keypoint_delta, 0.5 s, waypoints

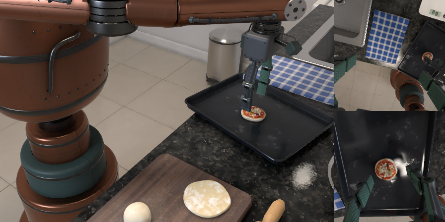R 225 514 774, 0 100 0, -60 0 -80, 80. L 391 266 968, 0 100 0, -60 0 -80, 138. Camera 585, 0 59 81, 100 1 0

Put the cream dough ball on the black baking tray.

R378475355496499497501499505 L500500500500500499500500499
